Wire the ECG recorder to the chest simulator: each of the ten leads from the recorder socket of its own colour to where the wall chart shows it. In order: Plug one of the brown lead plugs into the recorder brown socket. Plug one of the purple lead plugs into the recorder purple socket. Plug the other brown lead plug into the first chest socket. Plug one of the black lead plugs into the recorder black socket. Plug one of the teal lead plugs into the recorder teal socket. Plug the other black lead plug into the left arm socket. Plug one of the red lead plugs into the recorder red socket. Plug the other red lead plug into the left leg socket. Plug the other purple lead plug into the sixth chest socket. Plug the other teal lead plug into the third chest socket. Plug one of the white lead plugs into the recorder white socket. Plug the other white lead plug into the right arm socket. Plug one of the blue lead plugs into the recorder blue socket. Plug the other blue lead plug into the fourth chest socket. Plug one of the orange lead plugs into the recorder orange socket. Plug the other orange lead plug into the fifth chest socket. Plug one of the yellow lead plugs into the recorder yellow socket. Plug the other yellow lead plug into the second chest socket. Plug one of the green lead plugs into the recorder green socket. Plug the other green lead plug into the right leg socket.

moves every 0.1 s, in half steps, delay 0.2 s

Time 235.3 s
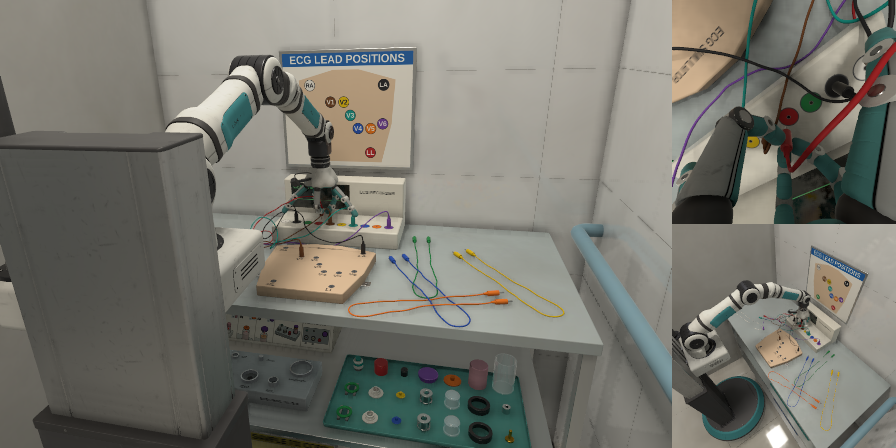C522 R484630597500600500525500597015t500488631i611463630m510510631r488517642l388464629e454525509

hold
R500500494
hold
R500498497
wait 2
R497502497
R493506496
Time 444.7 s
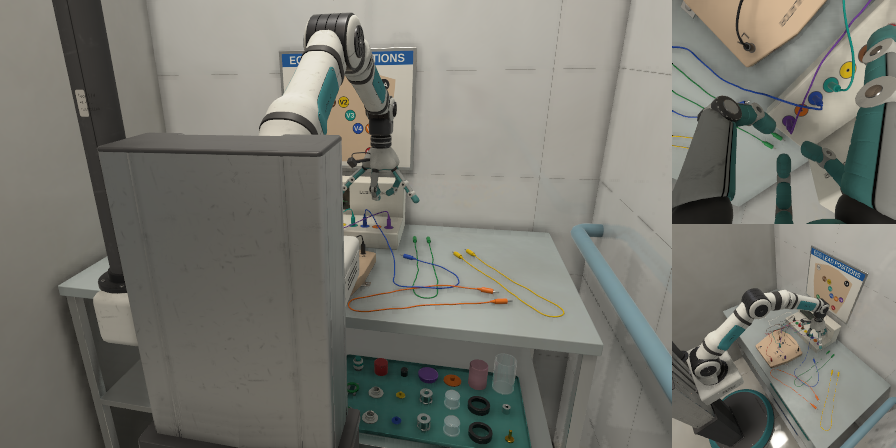C522 R532612570500600501547499588040t500472633i613463629m517523633r483523633l387463629e499504483

R548562444498522499500
R529584469500512500500
R515592486
R505584494
R501572498
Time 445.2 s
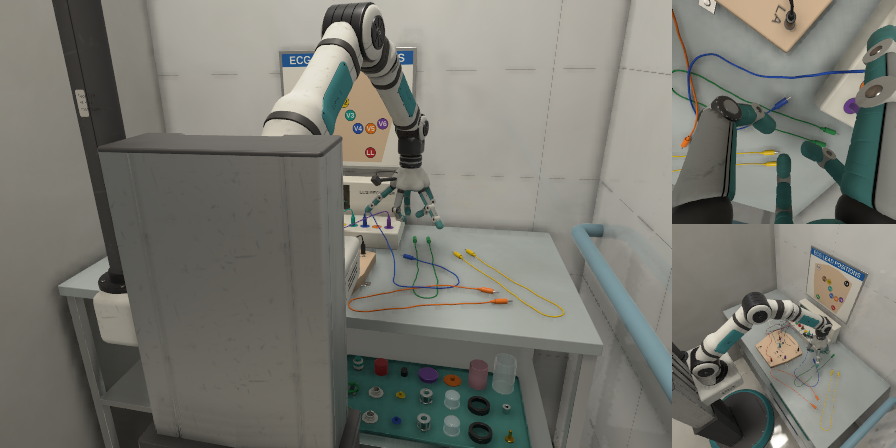C522 R546627555499600500564500576040t500472633i613463629m517523633r483523633l387463629e507507483

R500552500
R501526498
hold
hold
hold
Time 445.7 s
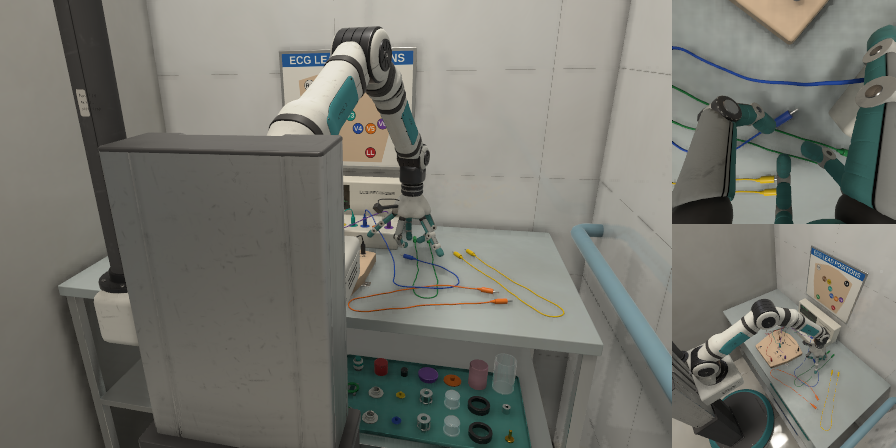C522 R547642555500600500564500577040t500472633i613463629m517523633r483523633l387463629e509514486

R498520496t500503500m498498500r502498500
R498542496500498500500t500505500m497496500r503496500
R498548496500496500500t500505500m497496500r503496500
R498540496t500505500m497496500r503496500
R498530496t500500499m500499499r501499499
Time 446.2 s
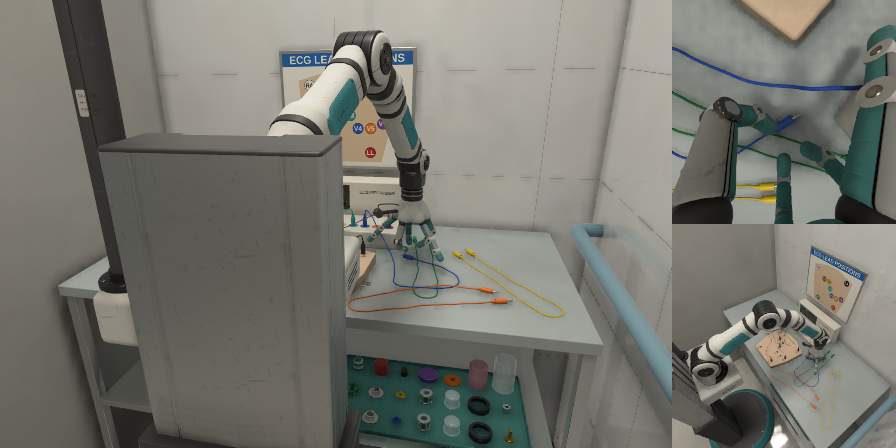C522 R547648555500600500563500577034t500475633i613463629m515521633r485520633l387463629e510518488

R500520497t500504497i498501502m497496497r503496497l502500502
R500510497t500501500i500501500m499499500r501499500l501500500
Rt500501500m499499500r501500501
Rt500505498i496501503m497496498r503497499l502501502
Rt500510493i495501504m494492494r505493496l503501503
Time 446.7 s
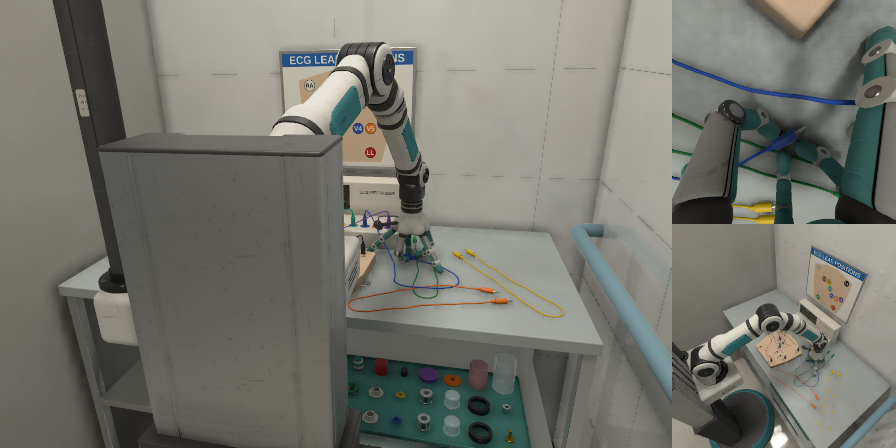C522 R547653555500600501563500578025t500479631i612464630m512517632r488516630l389464630e511520490

Rt500508495i494502505m495493495r504494497l506502505
Rt500506497i494502505m496494497r503495498l508503506
R498500499500500500500t500505498i494502505m497495498r503495498
Ri494502505m497495497l506502505
Rt500506497i494502505m497494496r504494497l506502505
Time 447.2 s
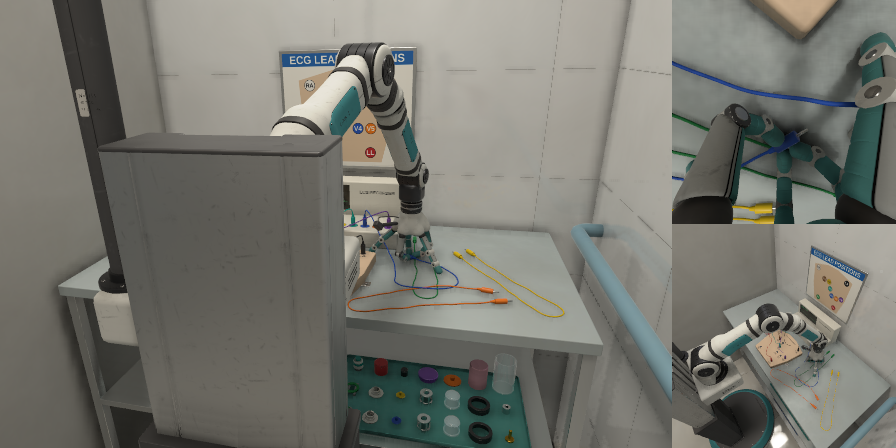C522 R547654555500600500563500578012t500486628i608465633m508512629r492512628l392465633e511521490

R500504497m496494496l506502505
Rt500507497i494502505r504494496l507502505
Rm496493495l507502506
Rt500507496r504493495
Rt500507495m496492495
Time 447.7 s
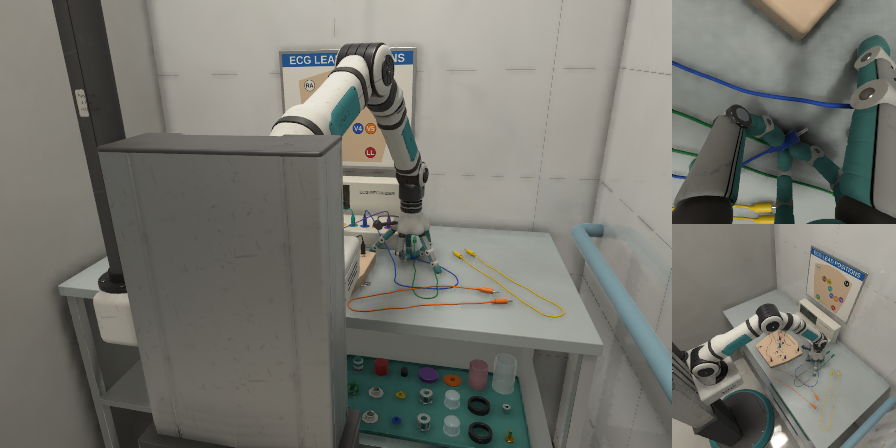C522 R547653555500600500563500578011t500487629i607465634m507512630r493511630l393466635e511521490

hold
hold
R500488497
R498468499
R498434499t500508495i494502504m496492494r504492495
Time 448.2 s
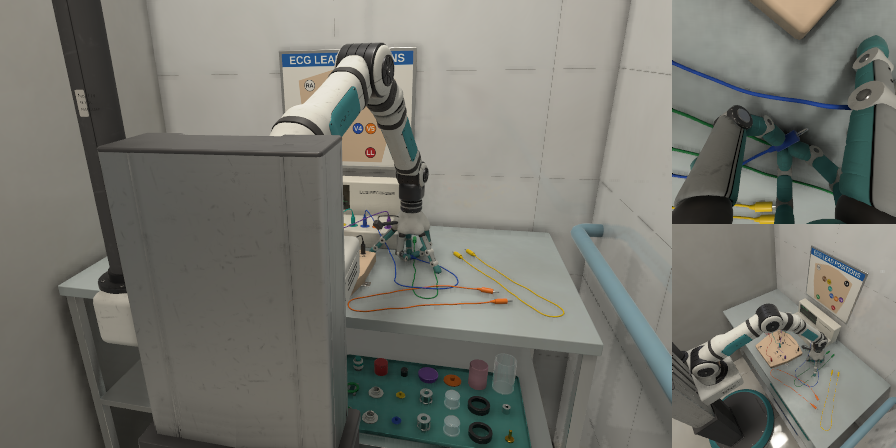C522 R547653555500600499563501578010t500487629i607465635m507511631r493511630l395466636e511520490

R500404497i494502504
R500380500501498498500i493502504
R501372508500496497500t500509494i493502504r505492494
R513382535501492490500
R526400562504488480500i495502502
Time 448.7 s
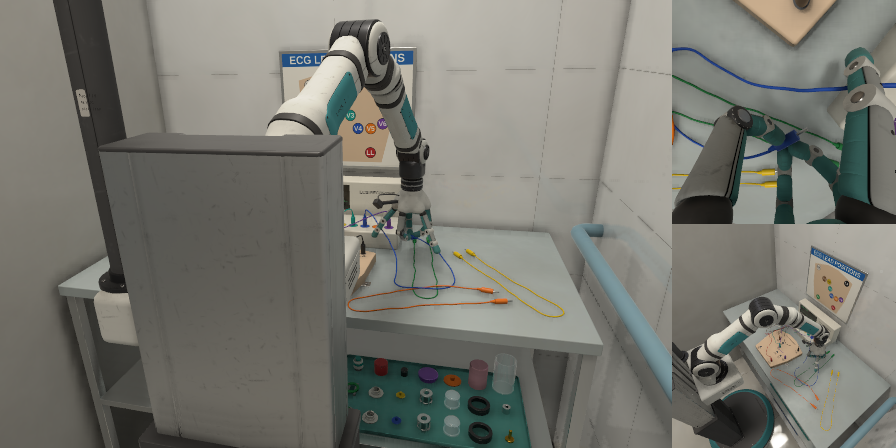C522 R547631555501600501562499578010t500488630i597469642m507511631r493511631l401468641e506506482

R535432585505482473500
R538462596506478468500i496501502
R542484602510474467500
R542492602513472466500
R539496599515474468500
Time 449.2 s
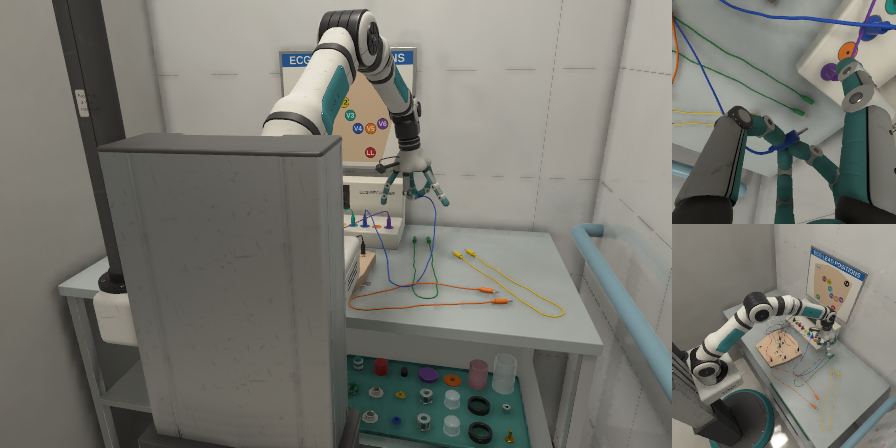C522 R555611575522597507548484586010t500488630i590471645m507511631r493511631l401468641e502510487

R531496595513476472500
R510500577510482479500
R490506555
R488504529504496495500
hold
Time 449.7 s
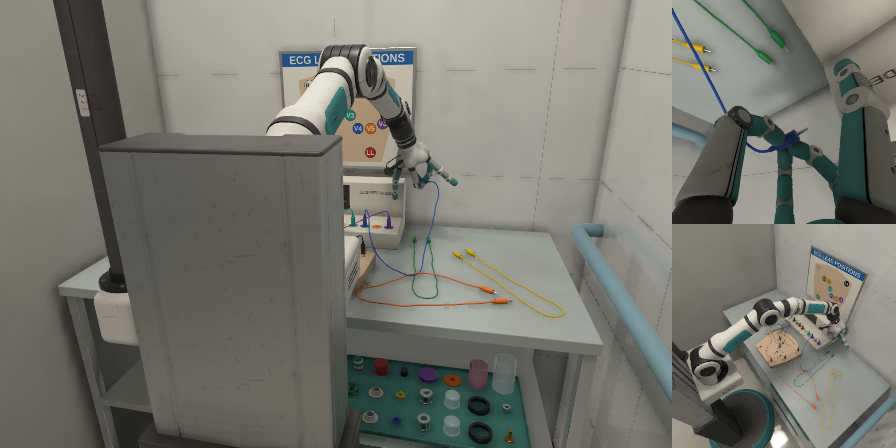C522 R562611600540589522524467591010t500488630i589471645m507511631r493511631l401468641e501524496

hold
hold
hold
hold
Ri507498496m503504500l496499497
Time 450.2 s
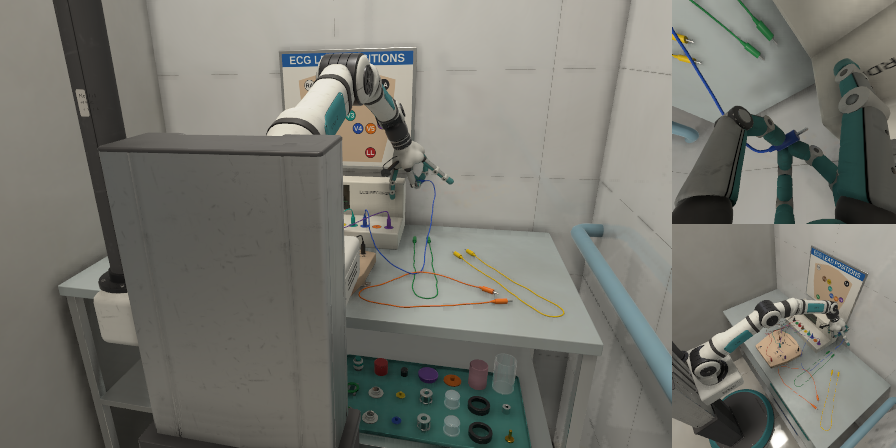C522 R561611603541588523523466591010t500488630i589471645m507511631r493511631l401468641e501525497

Ri509497495
Ri509497495m506507505
R500498497i508498495m504502504
Ri507498495m501498502r504490493
Rt500507495i506498495m498497501
Ri506498495
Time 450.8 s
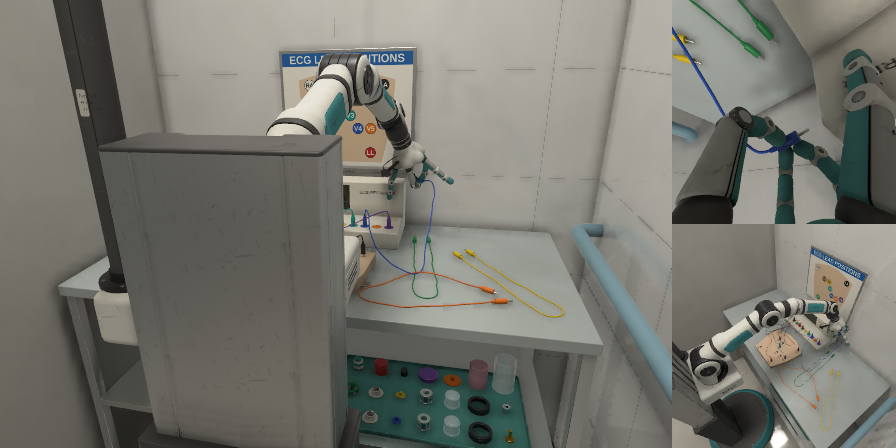C522 R561611603541588523523466591014t500489630i599468640m512517635r494512632l401468640e501525497

Ri507498494m498499502
hold
hold
hold
R490498497
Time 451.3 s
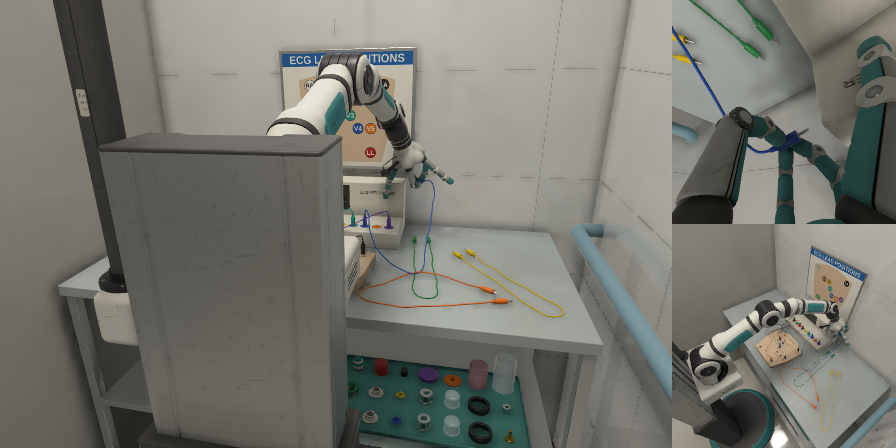C522 R561611603541588523523466591012t500489630i608465632m510515637r494512632l401468640e501525497

R478496495
R473494495
R475494495500500503500
R483494496501498508500
R489492498502496513500
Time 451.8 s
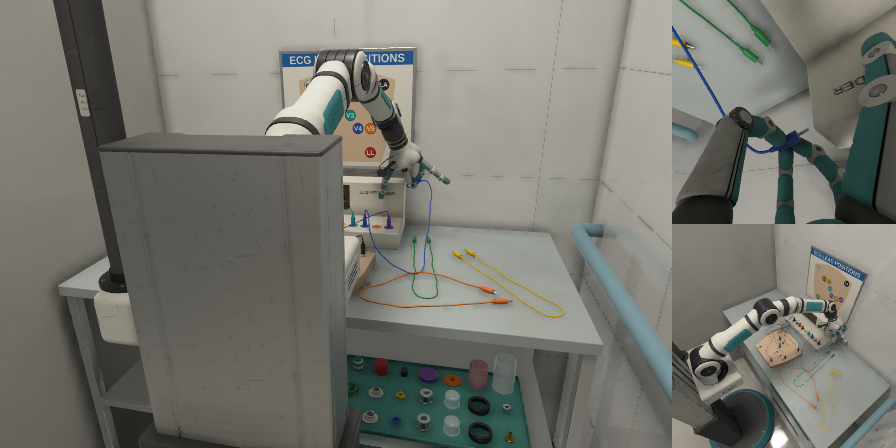C522 R557611602541588523523465591012t500489630i609465631m510515637r494512632l401468640e499522496

R490490499504494514500
R490490499504494514500
R494492498502496513500
R496492499502496513500
R494494500504494514500
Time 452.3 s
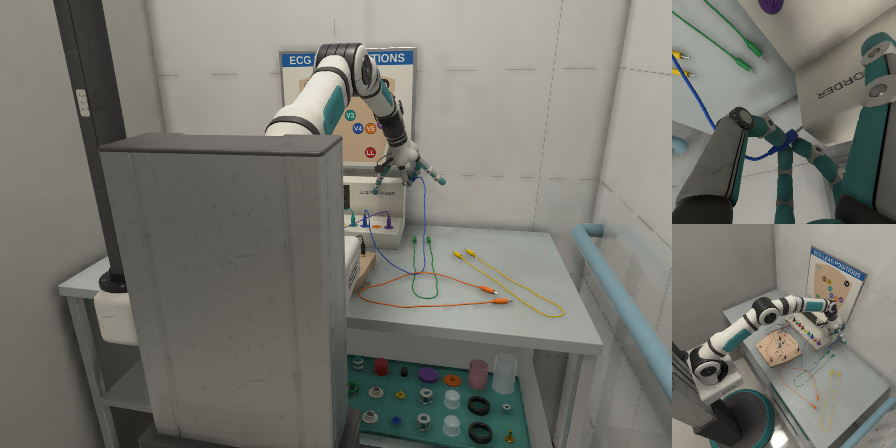C522 R553609602530592527523466591012t500489631i609465631m509515638r494512632l401468640e500520494

R492492501504494514500
R492494501504496514500
R492494501504496514500
R490494499504494514500
R490492499504494511500
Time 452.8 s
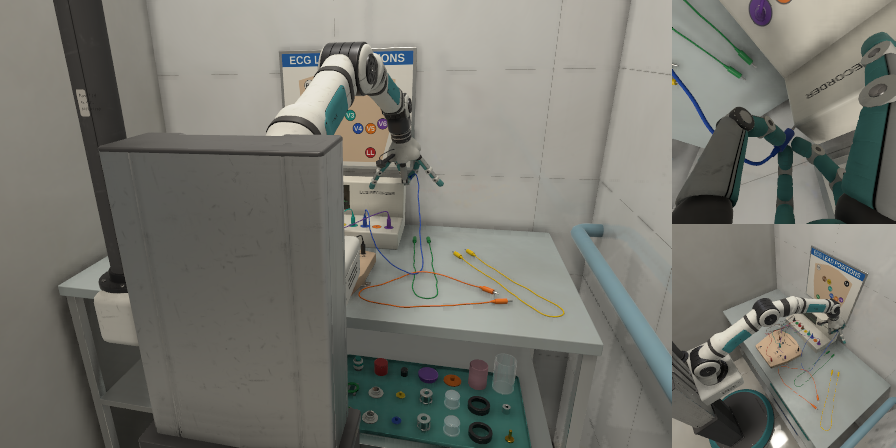C522 R551608603518594530523466591012t500489631i609465631m510514637r493512632l400468640e503520493

R486494501502496510500
R485494503502498507500
R487494497502498504500
R490492487
R486484461499504502500
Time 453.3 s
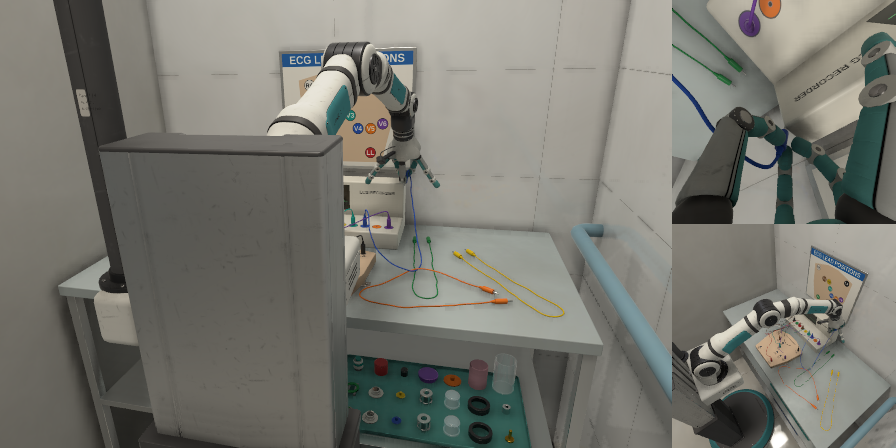C522 R548607604509594533523466591012t500489631i609465631m509514637r493512633l400468640e504519493

R475478434497510500500
R455486408494526500500
R439498393489542501500
R429504389486550504500
R427502392485552505500
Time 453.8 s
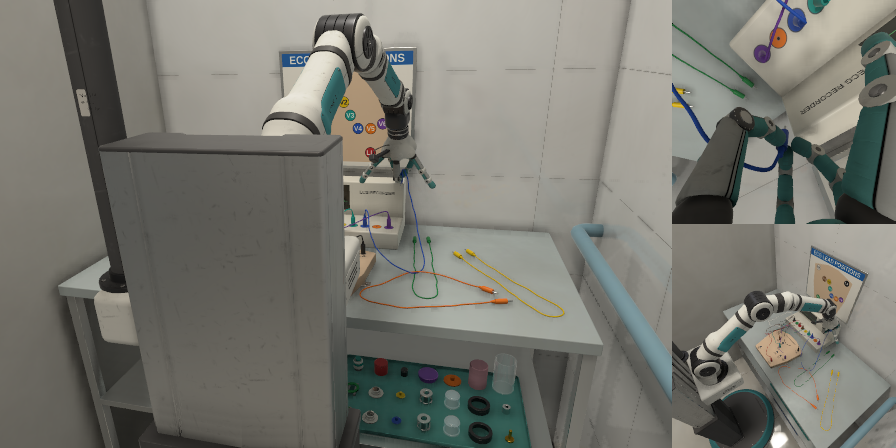C522 R541604588512595529535469588012t500489630i609465631m509514637r493513633l400468640e497501482

R423502394484554507500
R420502394485554508500
R416502396485554508500
R411502397487554510500
R409506401488554511500
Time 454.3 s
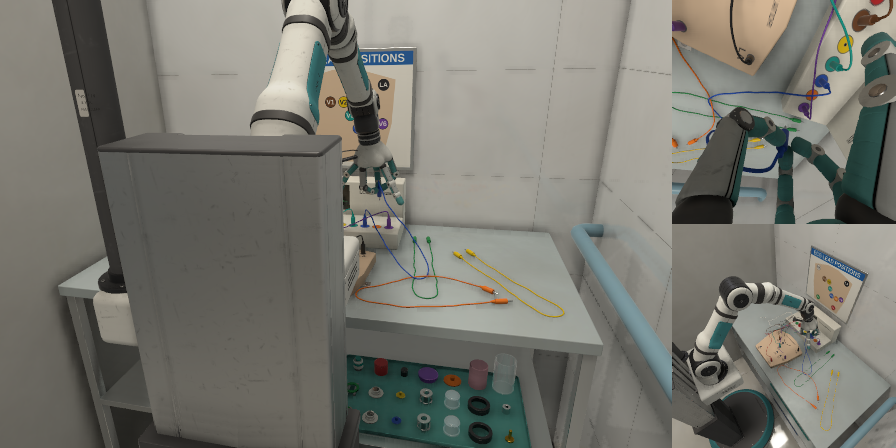C522 R520605559516598510574481564012t500489630i609465631m509514637r493513633l400468640e486487469

R408510405488556514500
R408512408490556515500
R414518413491552513500
R429542429492542512500
R446568449497532510500
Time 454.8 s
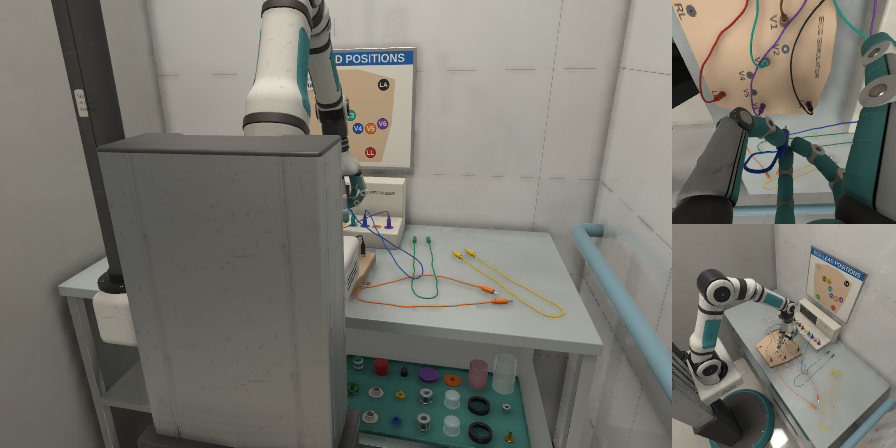C522 R496608533507600495597494522012t500489630i609465631m509514637r494513633l400468640e478480458

R469584471498518506500
R490588487499508504500
R500578494
R501560496
R500532497
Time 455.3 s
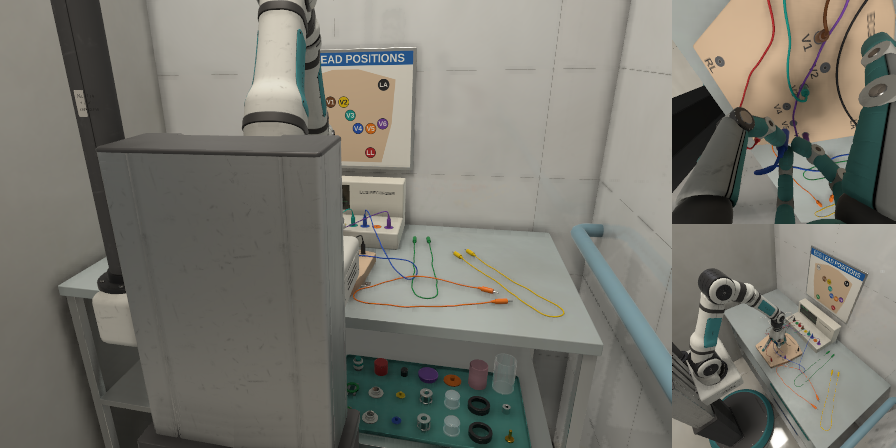C522 R486628523500600491600500501012t500489630i609465631m509514637r494513633l400468640e478486468

R501510498
hold
R503498497
R503498497501500498500
R505504497504500498500
